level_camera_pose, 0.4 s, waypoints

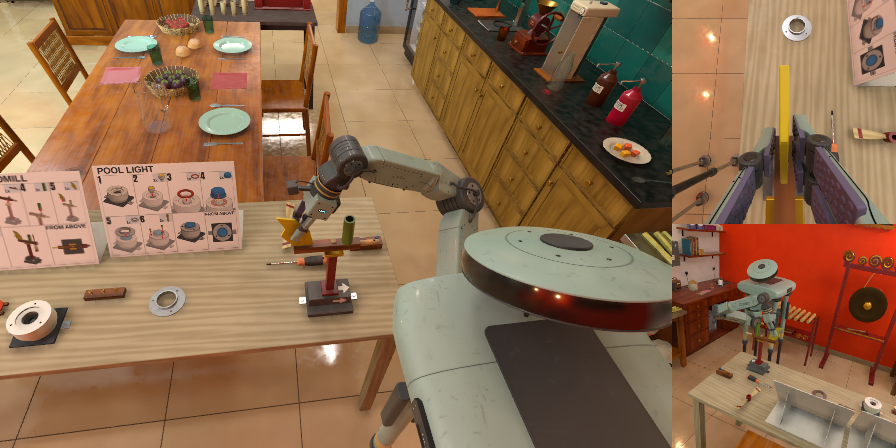R -51 690 613, -44 89 -7, -14 1 99, 16. Base. Camera 1020, 5 73 68, 100 -7 0
R487672403456589493486501599016 B500500500

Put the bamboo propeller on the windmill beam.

R487672403456589493486501599028
